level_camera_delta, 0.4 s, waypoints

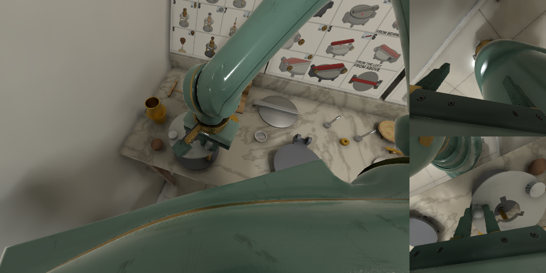R 13 389 166, 0 100 0, -89 0 46, 24. L -240 883 -73, 0 100 0, 97 0 26, 110. Base. Head -15 64. Camera 1351, 0 90 44, 100 0 0

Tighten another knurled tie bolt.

R500500500500516500492 B500500500 E500500
